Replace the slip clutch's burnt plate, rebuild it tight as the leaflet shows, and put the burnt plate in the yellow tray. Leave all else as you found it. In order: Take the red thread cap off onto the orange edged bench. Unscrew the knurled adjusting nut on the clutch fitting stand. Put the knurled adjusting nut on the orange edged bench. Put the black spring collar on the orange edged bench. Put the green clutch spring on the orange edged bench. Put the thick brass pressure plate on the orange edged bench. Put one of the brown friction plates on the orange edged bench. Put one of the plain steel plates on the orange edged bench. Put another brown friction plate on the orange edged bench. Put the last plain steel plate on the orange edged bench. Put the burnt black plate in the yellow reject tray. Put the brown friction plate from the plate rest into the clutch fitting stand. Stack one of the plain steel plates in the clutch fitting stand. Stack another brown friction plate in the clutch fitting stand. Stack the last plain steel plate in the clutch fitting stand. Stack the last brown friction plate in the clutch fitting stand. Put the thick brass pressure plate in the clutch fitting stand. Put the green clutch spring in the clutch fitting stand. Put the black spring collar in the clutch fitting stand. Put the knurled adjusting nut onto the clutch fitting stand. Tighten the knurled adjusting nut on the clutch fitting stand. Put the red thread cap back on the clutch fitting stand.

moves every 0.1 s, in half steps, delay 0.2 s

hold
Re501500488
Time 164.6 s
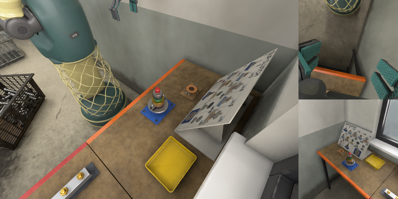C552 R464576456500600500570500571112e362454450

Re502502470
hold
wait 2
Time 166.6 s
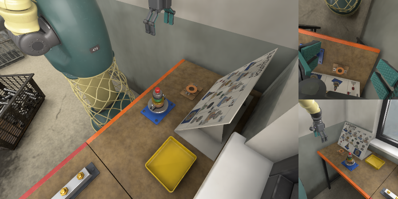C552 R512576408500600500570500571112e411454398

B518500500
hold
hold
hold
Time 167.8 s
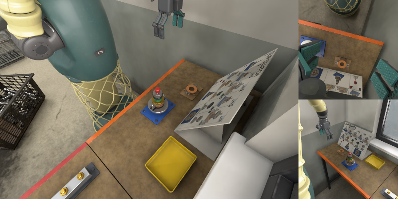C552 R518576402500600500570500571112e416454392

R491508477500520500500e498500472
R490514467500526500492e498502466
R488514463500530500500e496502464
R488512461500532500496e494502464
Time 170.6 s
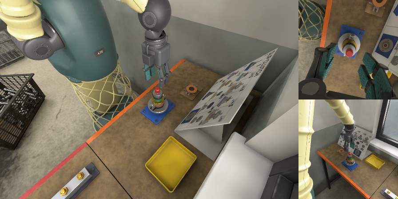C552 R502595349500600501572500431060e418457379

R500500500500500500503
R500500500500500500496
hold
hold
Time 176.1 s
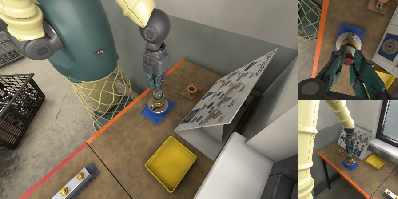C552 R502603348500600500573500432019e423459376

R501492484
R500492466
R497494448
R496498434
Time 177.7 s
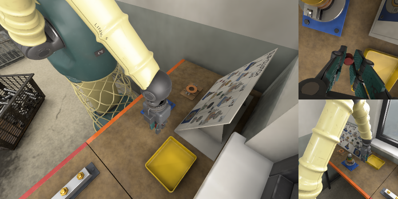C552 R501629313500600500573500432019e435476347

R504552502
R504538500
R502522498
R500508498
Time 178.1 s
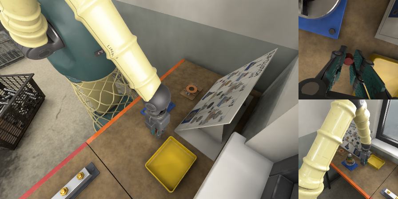C552 R501640313500600500573500432019e441482345

hold
R500500502
hold
hold
hold
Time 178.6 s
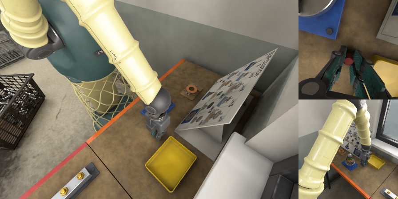C552 R501641313500600500573500432019e442483345

R500500500
R500502500
hold
R502504500
R502504502
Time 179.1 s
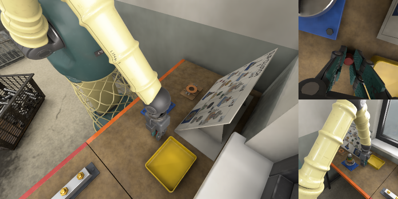C552 R501641313500600500573500432019e442483344

hold
R500500502
R498500500e494500492
R498502500
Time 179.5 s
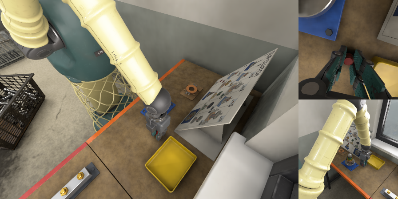C552 R501642313500600500573500432019e443484345

hold
R500502500
hold
R500502500
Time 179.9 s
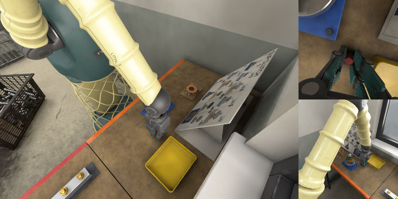C552 R501642313500600500573500432019e442484343

hold
R500500500
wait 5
R500500500500500500515
hold
hold
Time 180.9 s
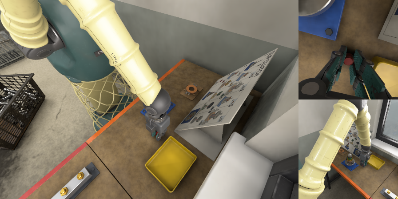C552 R501642313500600500573500432022e442484343

hold
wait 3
R502496500
R500494500
hold
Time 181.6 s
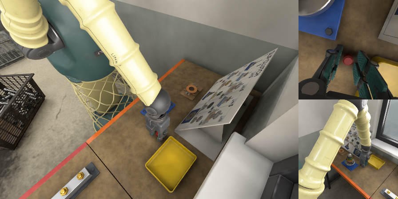C552 R501642313500600500573500432034e442484343

hold
hold
R502492500
R500482500500500500504
R500470500
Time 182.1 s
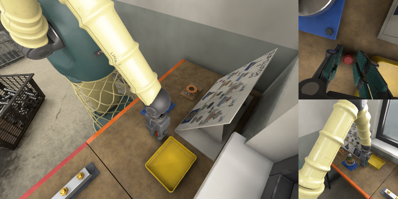C552 R501641313500600500573500432034e442483344

R500460502500498500500
R500452502
R500446504
R498444508
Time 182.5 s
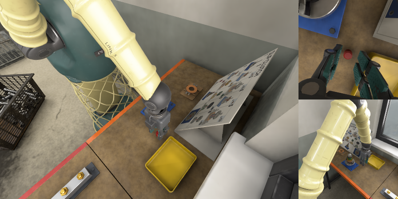C552 R501633313500600500574500432038e437479346

R497444512500500500505e465468516
R501438524
R502432534502500500505
R500430538
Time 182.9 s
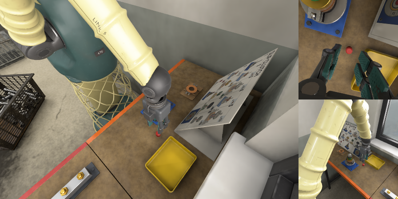C552 R501620316501600500574499432043e430471351

R498432538500500500503
R500444540
R499456546
R501472554
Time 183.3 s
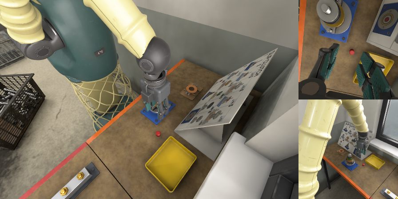C552 R501607323501600500574499432050e424465359

R502482562502500502503e492486534
R504490564
R504494562
R503500554
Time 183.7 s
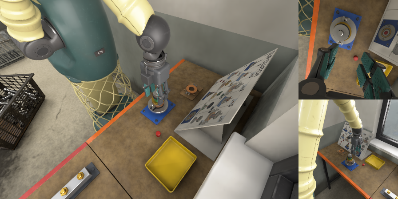C552 R501601336500600500573500432053e421460368

R504506542
R503516524
R501522510
R502520504
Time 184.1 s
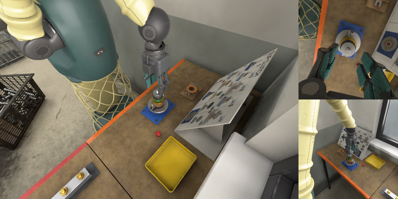C552 R502602347500600500573500432053e422459375

R502512502
R500506502
hold
hold
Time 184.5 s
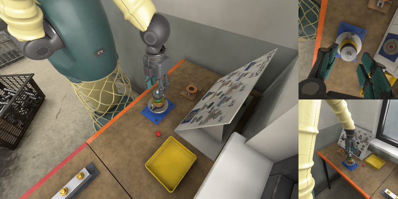C552 R502606347500600500574500432053e425460375

hold
R500502500
R500506500
R500512500
R500516502500500500503
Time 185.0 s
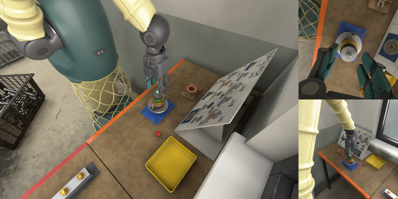C552 R502606347500600500573500432053e425460375

R502518502e510506493
R502520502
R502518500500500500494
R502516498
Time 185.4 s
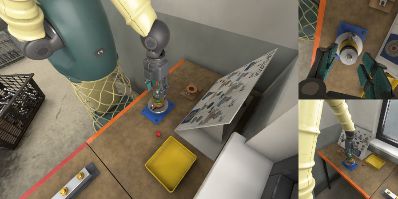C552 R502610348500600500573500432056e427462374

R502512500
R500508500
hold
hold
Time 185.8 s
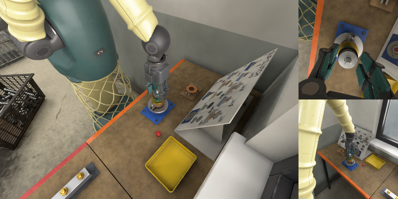C552 R503613348500600501573500432050e429463373

hold
R500500502500500500460
R500500502500500500460
R500500500498500500460
R500500500498500500463
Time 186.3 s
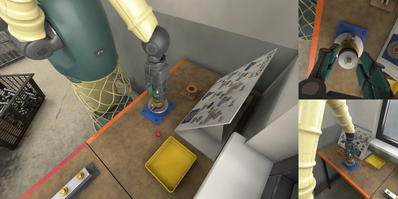C552 R502613348500600500573500432046e430463373

hold
hold
hold
R500500500500500500500
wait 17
R500500500500500500519
hold
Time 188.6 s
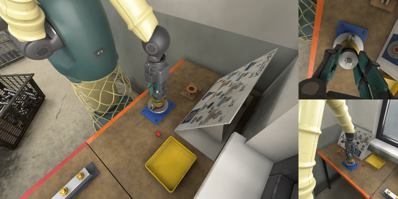C552 R502613348500600500573500432037e430463374

hold
hold
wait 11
Re490500469
Re480502439
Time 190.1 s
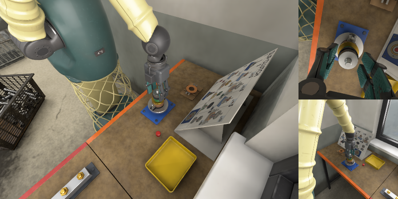C552 R502613348500600500573500432056e430463374

Re476506430
Re476510430
Re476512430
Re476516428
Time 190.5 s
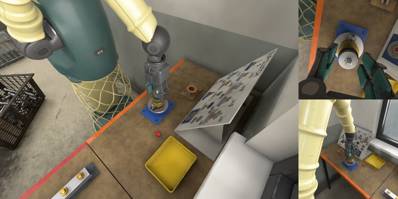C552 R502613347500600500573500432056e425465360

Re476520428
Re476522426
Re476526424
Re477532422
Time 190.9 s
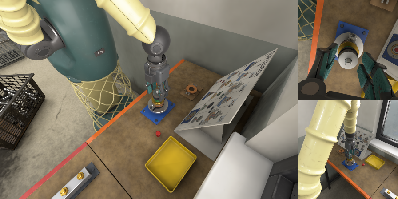C552 R502613348500600500573500432056e421467348

Re477536420
Re479542421
Re480544425
Re487530453
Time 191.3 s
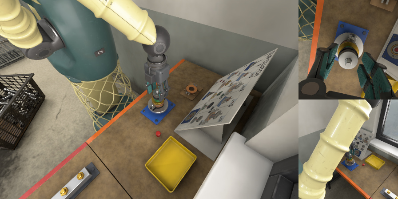C552 R502613348500600500573500432056e416474331

hold
hold
hold
hold
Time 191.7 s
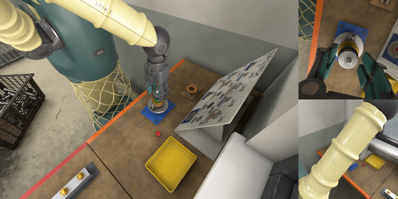C552 R502613348500600500573500432056e413480321

hold
hold
R500500502500502500500
R500500500500504500500
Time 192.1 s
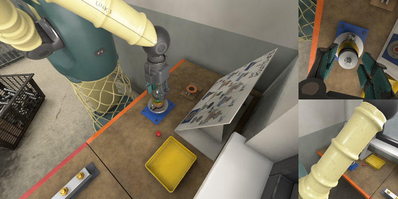C552 R502613347500600500573500432056e413480321

hold
hold
hold
hold
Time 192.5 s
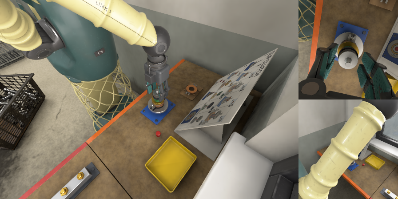C552 R502613348500600500572500431056e413480321

hold
R500500502
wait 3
R500500500500500500460
R500500500500500500460
R500498500500500500460
R500498500500500500463
hold
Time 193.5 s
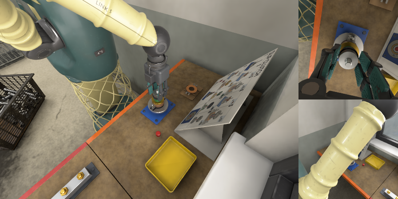C552 R502613348500600500572500431037e413480322

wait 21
R500498500500482500500
R500498500500450500500
R500498500500428500500
R500498500500422500500
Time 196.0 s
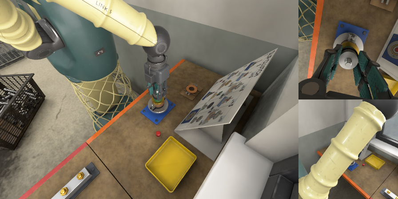C552 R502613348500600500579500439037e412482319

R500498500500422500500
R500498500500422500500
R500498500500422500500
R500498502500422500500
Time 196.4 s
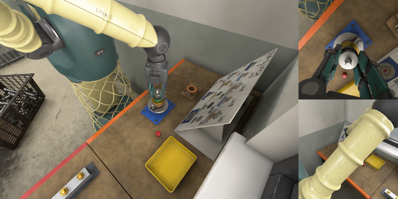C552 R502613348500600500600500494037e410488311

R500498502500420500500
R500498502500420500500
R500498500500422500500
R500498500500422500500
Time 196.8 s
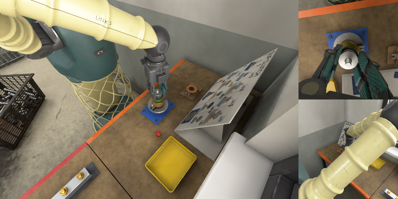C552 R502613348500600499589500545037e409493306

R500498502500422500500
R500498502500422500500
R500498502500422500500
R500498502500422500500
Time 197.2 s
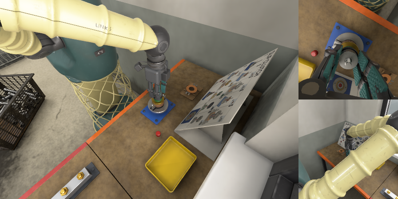C552 R502613348500600499548500588037e408499300

R500498500500422500500
R500498500500420500500
R500498500500420500500
R500498502500422500500
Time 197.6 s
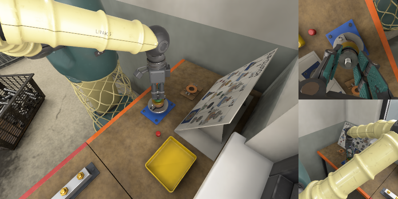C552 R502613348501600500490500599037e407504296

R500498502500424500500
R500498502500422500500
R500498502500420500500
R500498502500422500500
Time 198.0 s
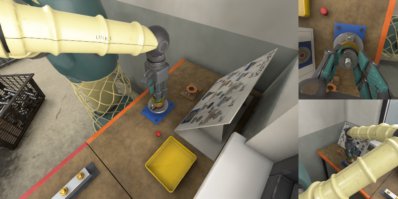C552 R502613348501600500430500571037e406511291

R500498500500422500500
R500498500500422500500
R500498500500422500500
R500498500500422500500
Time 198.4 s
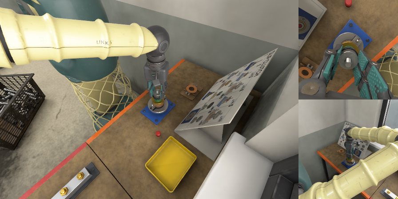C552 R502613348500600500402500519037e405515289

R500498500500422500500
R500498500500422500500
R500498500500422500500
R500498502500422500500
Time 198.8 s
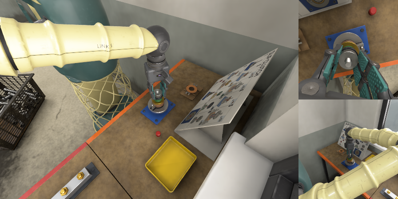C552 R502613348500600501409500460037e405519286

R500498502500422500500
R500498502500422500500
R498498502500420500500
R498498502500420500500
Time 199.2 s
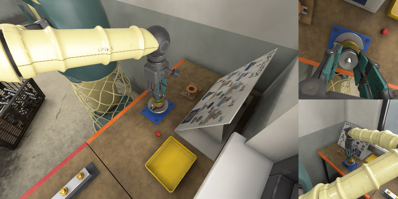C552 R502613348500600501447500415037e405523285

R498498500500440500500
R500498502500472500500
hold
hold
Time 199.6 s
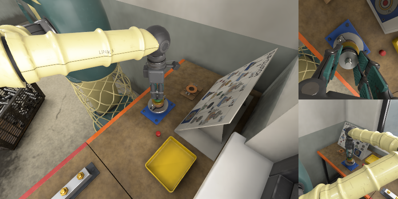C552 R502613348500600500492500400037e405525284

R500500502
R500498500
hold
R500500500
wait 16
R500500500500500500519
hold
hold
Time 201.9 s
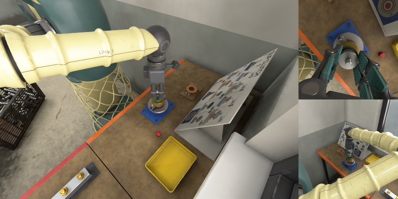C552 R502613348500600500495500400037e405525284

hold
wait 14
R500498502
hold
R500498500
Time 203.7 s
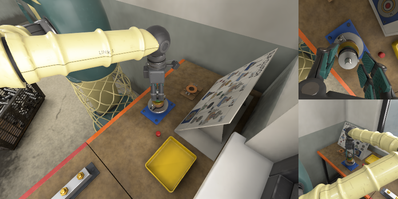C552 R502613348500600500495500400056e405525284

hold
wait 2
R500500500500514500500
R500500500500538500500
R500498502500554500500
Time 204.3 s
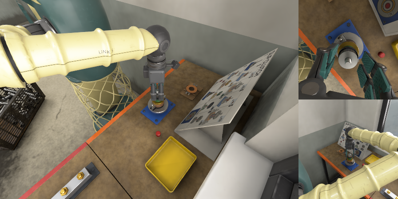C552 R502613348500600500494500400056e405524284

R502498502500560500500
R502500502500562500500
R500500500500562500500
R500500500500560500500
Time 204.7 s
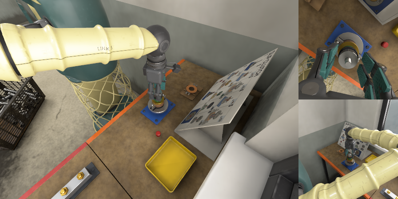C552 R502613348500600501454501411056e405519287

R500498500500560500500
R500498502500560500500
R500498502500560500500
R500500500500560500500
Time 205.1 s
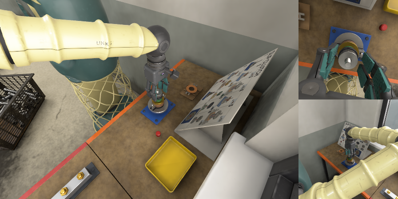C552 R502613348500600501423501437056e405514289

R500500500500560500500
R502500500500560500500
R500498500500560500500
R500498502500558500500
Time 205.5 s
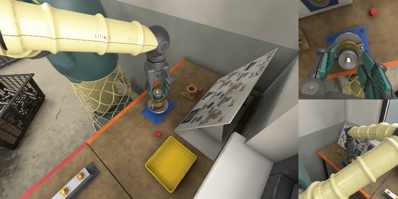C552 R502613348501600501401501484056e406505295

R500498502500560500500
R500500502500560500500
R500500500500560500500
R500500500500560500500
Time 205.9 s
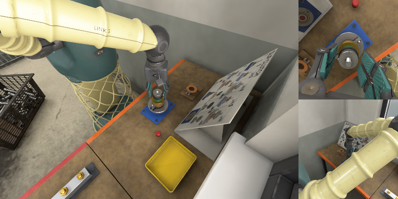C552 R502613348501600501403501524056e407499299

R502498502500560500500
R500498502500560500500
R500500500500560500500
R500500500500560500500
